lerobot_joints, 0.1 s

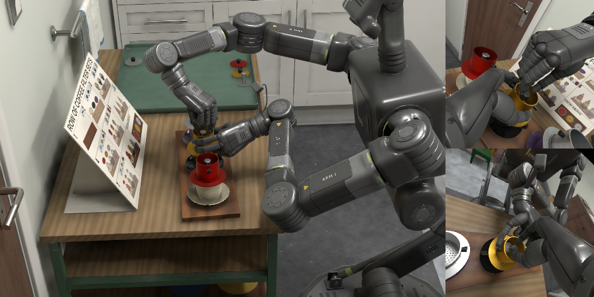R joints 108 25 -92 64 132 -107 -107, 512 -133 155, 0 1 -100, -89 46 1, 8, tips 14 31 124, 16 64 125, 7 43 74, -10 40 66, -21 39 60. L joints 67 -5 -82 103 -16 -109 154, 512 -132 118, 75 -51 -41, -56 -83 0, 50, tips 15 -13 125, 24 -78 126, 6 -79 125, -10 -43 56, -22 -42 51. Torso joints 177. Base. Camera 564 1388 1099, -6 -83 -56, -100 8 -2
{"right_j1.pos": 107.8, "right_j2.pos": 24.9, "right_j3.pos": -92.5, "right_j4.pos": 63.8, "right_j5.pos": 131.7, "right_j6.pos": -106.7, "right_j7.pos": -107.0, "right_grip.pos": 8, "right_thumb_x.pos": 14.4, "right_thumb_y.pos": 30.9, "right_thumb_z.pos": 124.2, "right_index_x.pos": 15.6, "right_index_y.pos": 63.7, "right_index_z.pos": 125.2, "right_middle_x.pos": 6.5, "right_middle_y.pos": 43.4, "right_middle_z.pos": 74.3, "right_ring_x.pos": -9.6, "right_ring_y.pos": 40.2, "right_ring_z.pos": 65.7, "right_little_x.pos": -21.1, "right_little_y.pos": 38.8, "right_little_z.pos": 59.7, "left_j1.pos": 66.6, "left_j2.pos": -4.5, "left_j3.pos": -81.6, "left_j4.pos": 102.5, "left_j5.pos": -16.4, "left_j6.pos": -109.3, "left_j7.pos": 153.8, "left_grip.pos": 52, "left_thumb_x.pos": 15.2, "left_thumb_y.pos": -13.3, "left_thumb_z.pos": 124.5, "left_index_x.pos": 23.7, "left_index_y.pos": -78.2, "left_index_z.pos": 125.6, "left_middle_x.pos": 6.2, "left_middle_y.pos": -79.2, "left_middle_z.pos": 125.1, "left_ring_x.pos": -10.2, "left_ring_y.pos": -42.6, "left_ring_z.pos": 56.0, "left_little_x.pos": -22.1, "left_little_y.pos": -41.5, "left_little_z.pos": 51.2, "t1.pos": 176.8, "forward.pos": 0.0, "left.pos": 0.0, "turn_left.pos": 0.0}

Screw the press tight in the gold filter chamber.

{"right_j1.pos": 107.7, "right_j2.pos": 22.5, "right_j3.pos": -93.9, "right_j4.pos": 61.8, "right_j5.pos": 130.0, "right_j6.pos": -110.0, "right_j7.pos": -114.0, "right_grip.pos": 8, "right_thumb_x.pos": 14.5, "right_thumb_y.pos": 30.7, "right_thumb_z.pos": 124.2, "right_index_x.pos": 15.6, "right_index_y.pos": 63.5, "right_index_z.pos": 125.2, "right_middle_x.pos": 6.5, "right_middle_y.pos": 43.5, "right_middle_z.pos": 74.4, "right_ring_x.pos": -9.8, "right_ring_y.pos": 40.5, "right_ring_z.pos": 64.8, "right_little_x.pos": -20.9, "right_little_y.pos": 38.8, "right_little_z.pos": 59.7, "left_j1.pos": 66.6, "left_j2.pos": -4.6, "left_j3.pos": -81.7, "left_j4.pos": 102.4, "left_j5.pos": -16.4, "left_j6.pos": -109.3, "left_j7.pos": 153.9, "left_grip.pos": 37, "left_thumb_x.pos": 16.8, "left_thumb_y.pos": -43.7, "left_thumb_z.pos": 117.7, "left_index_x.pos": 22.2, "left_index_y.pos": -63.6, "left_index_z.pos": 123.4, "left_middle_x.pos": 6.1, "left_middle_y.pos": -65.1, "left_middle_z.pos": 121.9, "left_ring_x.pos": -10.7, "left_ring_y.pos": -42.1, "left_ring_z.pos": 56.4, "left_little_x.pos": -21.4, "left_little_y.pos": -41.7, "left_little_z.pos": 51.8, "t1.pos": 176.7, "forward.pos": 0.0, "left.pos": -0.2, "turn_left.pos": 0.0}
